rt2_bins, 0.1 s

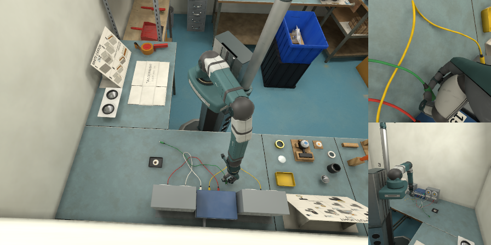R 219 502 40, 64 10 -76, -71 46 -54, 2, tips 18 34 106, 19 57 107, 7 45 63. Base. Camera 563 559 1267, -25 -40 -88, -85 52 1

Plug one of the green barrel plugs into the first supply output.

0 131 134 127 127 128 126 255 128 128 128 128 128 128 128 128 128 128 128 128
